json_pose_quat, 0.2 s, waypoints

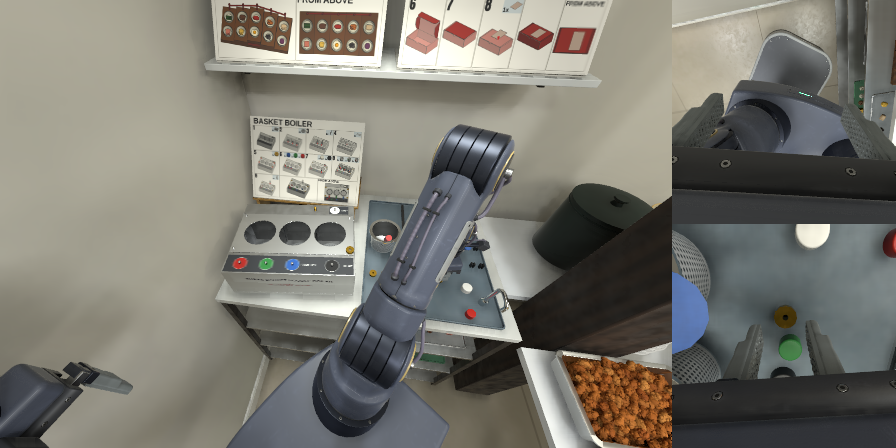R 51 -604 67, -12 -11 -99, -66 75 0, 39. L 250 156 381, 0 0 -100, 34 -94 0, 110. Base. Head -47 48. Camera 24 -59 765, 46 -49 -74, -73 -68 0
{"right": {"position": [0.051, -0.604, 0.067], "rotation": [0.073, 0.354, -0.932, 0.028], "gripper": 0.039}, "left": {"position": [0.250, 0.156, 0.381], "rotation": [0.001, 0.985, 0.172, 0.001], "gripper": 0.110}, "base": [0.000, 0.000, 0.000], "head": [-0.819, 0.839]}

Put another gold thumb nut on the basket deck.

{"right": {"position": [0.049, -0.605, 0.053]}, "left": {"position": [0.250, 0.157, 0.381]}}
